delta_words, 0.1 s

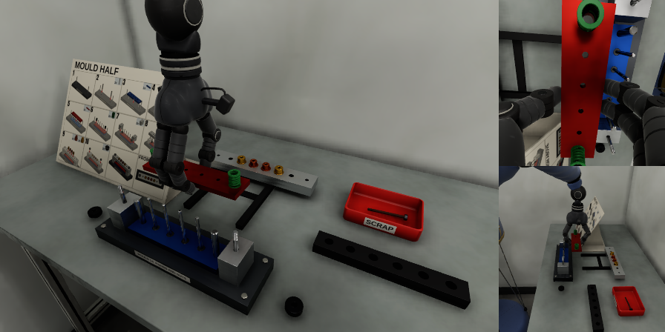R -105 290 433, -1 100 -2, -46 -3 -89, 46, tips 0 -35 176, 15 34 178, -15 33 178. Base. Camera 435, 0 54 84, 100 1 0

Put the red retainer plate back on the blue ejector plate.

R left 6 up 1 near 11 tipaway 0 close 15t500518495i500487497m500486496 B500500500
